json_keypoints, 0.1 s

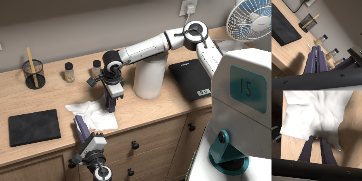R 517 -266 853, 0 0 -100, 74 -67 0, 23. L 583 -125 899, 73 -68 -5, -33 -42 85, 2. Camera 176 516 1962, 19 -62 -76, -92 -39 9
{"right": {"points": [516.9, -266.2, 973.2, 501.3, -251.3, 853.2, 533.1, -280.1, 853.1]}, "left": {"points": [495.0, -43.6, 904.6, 579.2, -129.8, 907.8, 586.4, -120.6, 889.3]}}

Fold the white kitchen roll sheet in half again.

{"right": {"points": [517.0, -266.2, 971.3, 501.2, -251.3, 851.3, 533.0, -280.1, 851.2]}, "left": {"points": [486.6, -51.3, 916.5, 567.5, -140.4, 917.4, 577.4, -129.3, 904.1]}}
